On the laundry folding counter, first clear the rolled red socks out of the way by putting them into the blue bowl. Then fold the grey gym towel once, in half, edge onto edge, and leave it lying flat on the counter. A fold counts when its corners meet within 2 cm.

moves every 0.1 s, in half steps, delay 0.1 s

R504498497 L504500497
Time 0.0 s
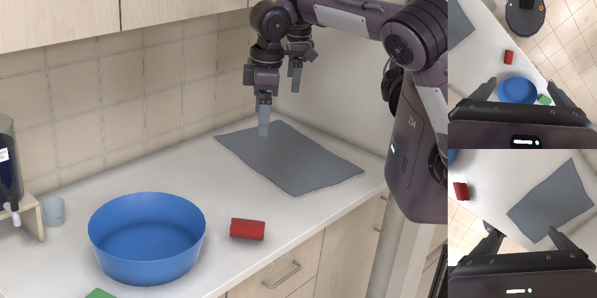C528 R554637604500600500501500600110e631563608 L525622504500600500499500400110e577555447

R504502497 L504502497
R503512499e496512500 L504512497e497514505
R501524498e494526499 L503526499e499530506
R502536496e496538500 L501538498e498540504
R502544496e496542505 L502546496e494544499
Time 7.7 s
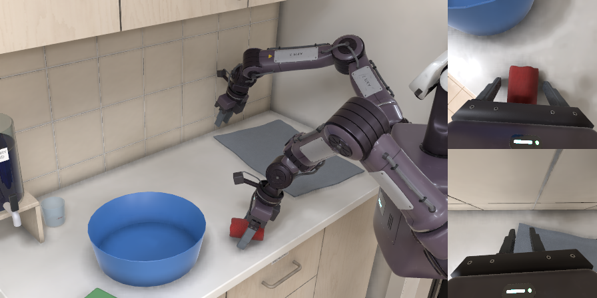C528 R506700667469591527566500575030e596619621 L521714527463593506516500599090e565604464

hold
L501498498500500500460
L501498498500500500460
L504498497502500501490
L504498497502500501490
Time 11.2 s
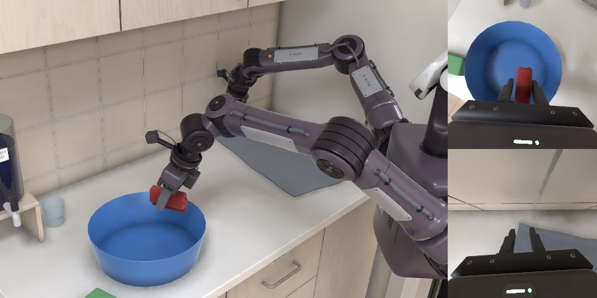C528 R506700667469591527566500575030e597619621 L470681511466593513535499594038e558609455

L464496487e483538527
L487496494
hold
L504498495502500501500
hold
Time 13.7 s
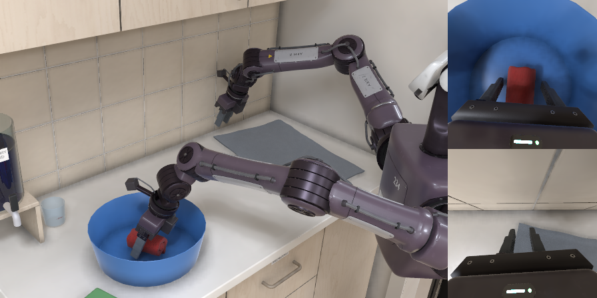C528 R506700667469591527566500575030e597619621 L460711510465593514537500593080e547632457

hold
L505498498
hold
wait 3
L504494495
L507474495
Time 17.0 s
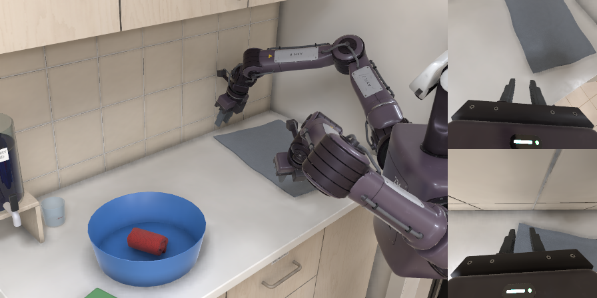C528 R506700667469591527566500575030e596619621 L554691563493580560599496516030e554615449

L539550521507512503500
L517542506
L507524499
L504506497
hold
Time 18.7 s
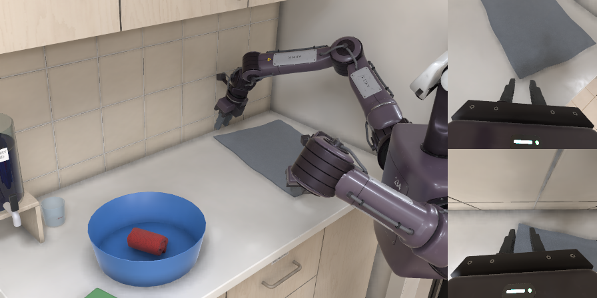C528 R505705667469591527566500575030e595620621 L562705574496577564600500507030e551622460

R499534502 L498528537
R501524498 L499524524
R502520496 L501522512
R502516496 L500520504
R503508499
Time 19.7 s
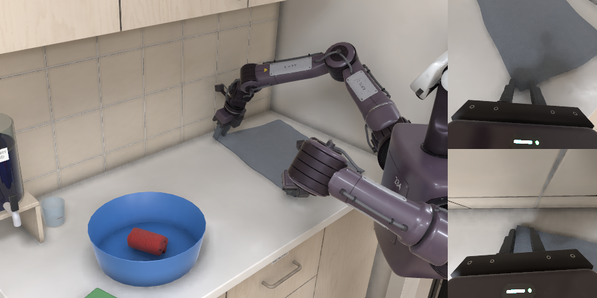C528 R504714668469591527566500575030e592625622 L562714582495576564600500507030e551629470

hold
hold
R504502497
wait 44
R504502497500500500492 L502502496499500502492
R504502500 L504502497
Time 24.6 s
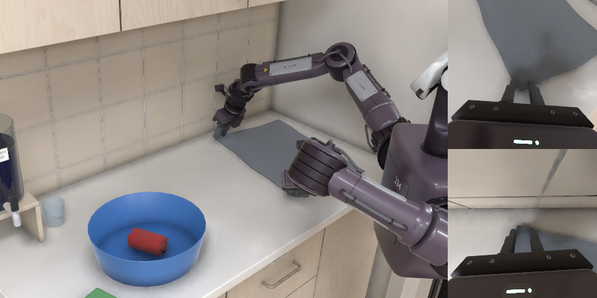C528 R504714668469591527566500575027e593625622 L562713582495576564600501507026e551629470

R506502501500500500490 L505504498500500500490
R507502503 L508504497
R507502503500498500492 L510504498498500499490
R507502503500500500492 L508504497497500501492
R507502503500500500495 L508504497499500502493
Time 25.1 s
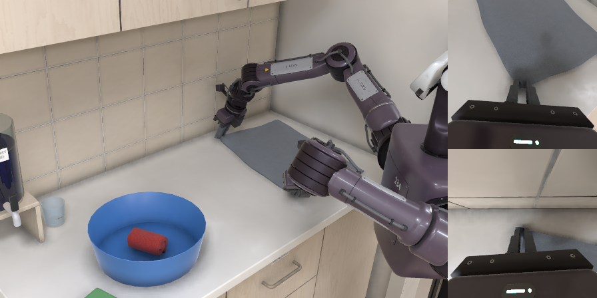C528 R505714669469591527565500576008e593625623 L563714582496576565600500507008e551629470

R509502504 L508504497
L508504497
R506502501 L508504497498500499495
R506502501
hold
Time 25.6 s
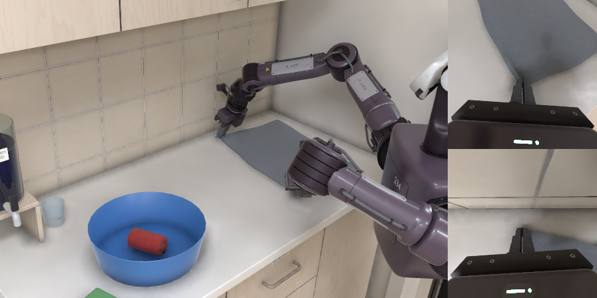C528 R506714670469591526565500576004e594626623 L564714582495576565600501508003e551629471

hold
R492494485 L493494483
R479484470 L479486465e497484470
R466480455 L466482455
R461480448e461486475 L463484449
R460486445e456488472 L460488445
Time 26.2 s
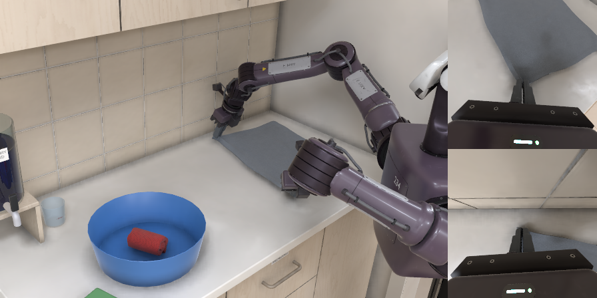C528 R500712663469591527565500576004e589623619 L558711576495576564600500507003e550625461

R457492446 L458492444
R457494446 L457496446
R457494446 L457496446
R458492444e459514480 L457494446
R464488450500500500500e465518485 L463488451
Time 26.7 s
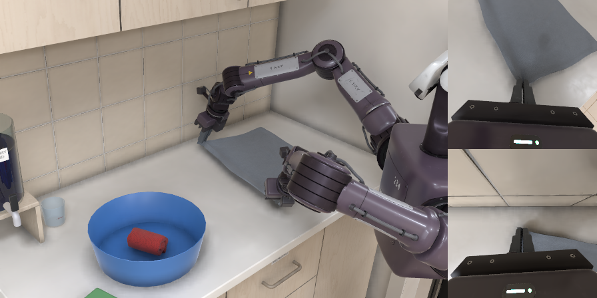C528 R487710648469591527565500576004e579622613 L545709561495576564600500507003e549624445

R496468480498500499500e492506498 L493470477500502496500
R529448509496500498500e520490510 L525450508503504490500
R553436532495500496500e534482512 L550436531502506487500
R564436542495500496500 L561434540502506486500
R568444544495500493500 L567442545503506484500
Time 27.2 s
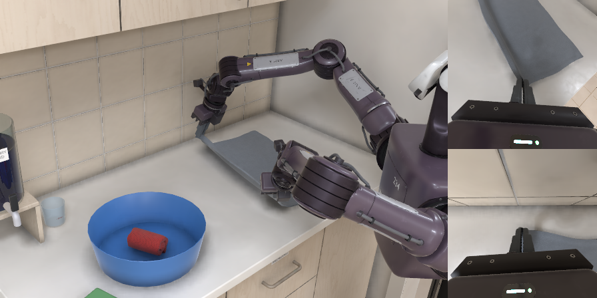C528 R491698648471593524565501576004e586619616 L549698561503576565600493504003e551620444

R573456546495500491500 L572454548505508480500
R578474551495500493500 L577470552506508478500
R581490552495500493500 L580488556506508478500e494518550
R583510553495500493500e536504517 L580508556505508480500
R580526552495502493500 L579526553507508481500
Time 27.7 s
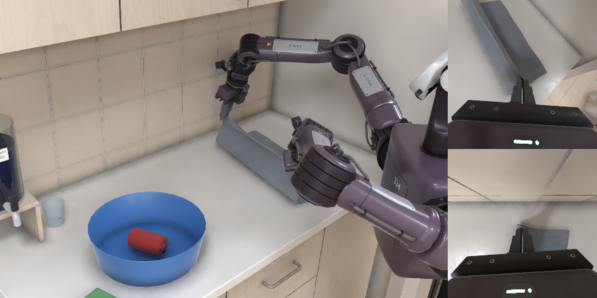C528 R512691662477595519565501576004e599619621 L569690576521571567597474497003e550623456

R573540546496502494500 L571540547507506481500
R563548539496500494500 L561546540506506483500
R551544529 L547542531504504487500
R535532519499500497500 L534532521503502493500
R521514508 L521516508502502496500
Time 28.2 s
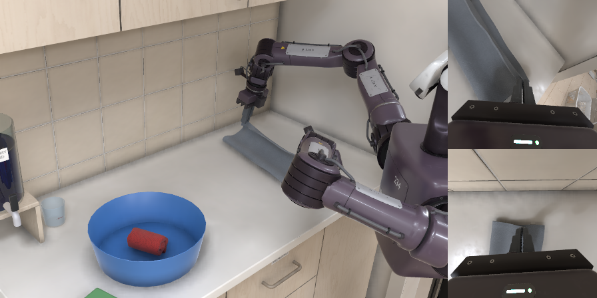C528 R527702673482597515566501576004e606624626 L585700587535564569592461490003e548634467

L507504499
hold
hold
hold
hold
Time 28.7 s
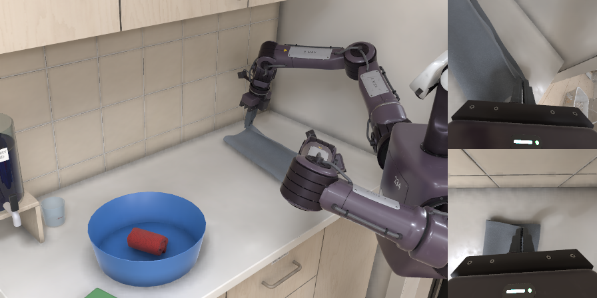C528 R530704675482597515566500575004e607625627 L587702589536563569591459489003e548636469

hold
hold
R507514503499500497500 L506514505502502496500
R512530508 L512530512503502493500
R513536511499500497500 L515534516502502492500
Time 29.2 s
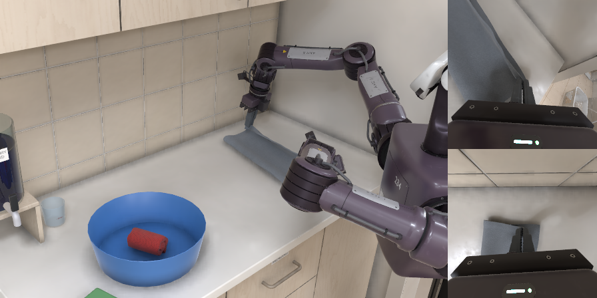C528 R531707676484598514566500576004e606627627 L588705590538561569590457488003e548640470

R511530510498500499527 L514530513501502494527
R507518503498500499500 L509518504
L503506499
L502500496
hold
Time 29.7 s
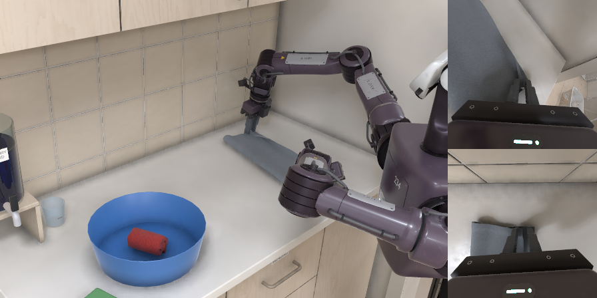C528 R532712677485598513566500575028e605628628 L590710592541560569588455487019e548644473

hold
hold
hold
R504498497
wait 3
R504494497 L501496498
R504476497 L501478498
R504454497500500500509 L502458496500500500509
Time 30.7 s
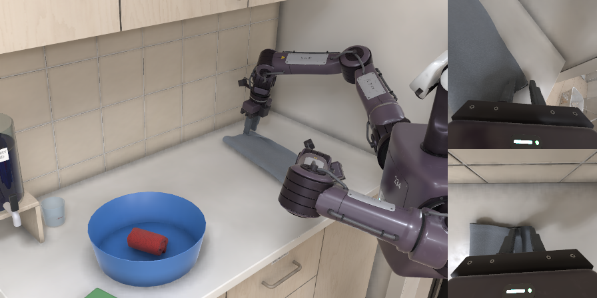C528 R532711677485598513566500576031e605628628 L590709592541560569588455487030e548644473

R504432495 L500440491
R505420494500502500523 L495428487502500501523
R506410492 L493418481
R508408493500500500514e485454471 L491416478500500500522
R507422495e483458470 L493430481
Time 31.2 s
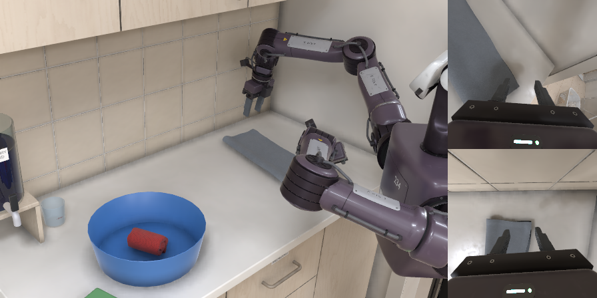C528 R532689677485598513566500575060e605618622 L587688589540560569588455487060e548633465

R504442495e483470476 L495450487
R504472497e485484486 L499474493
R503492499 L501492498
hold
hold
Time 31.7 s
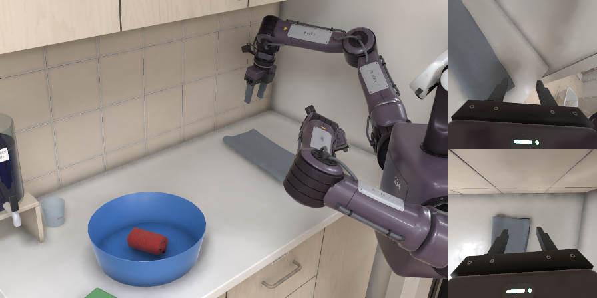C528 R533681676485598513566500575060e603613619 L587682587541560569588455487060e548630463

hold
hold
R504498495
L502500496
hold
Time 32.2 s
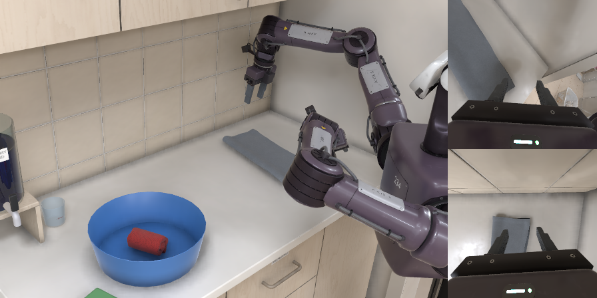C528 R533681676485598513566500575060e603613619 L587682587541560569588455487060e548630463

hold
L504498497
hold
hold
hold
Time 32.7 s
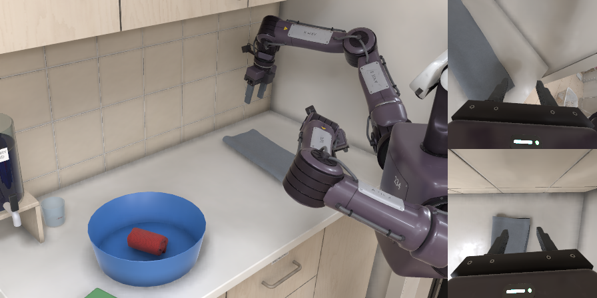C528 R533681676485598513566500575060e603613619 L587682587541560569588455487060e548630463

hold
hold
hold
hold
hold
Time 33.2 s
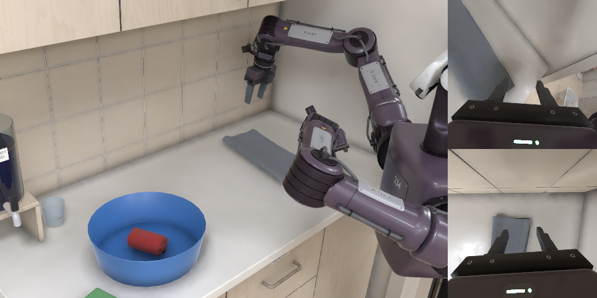C528 R533681676485598513566500575060e603613619 L587682587541560569588455487060e548630463

done
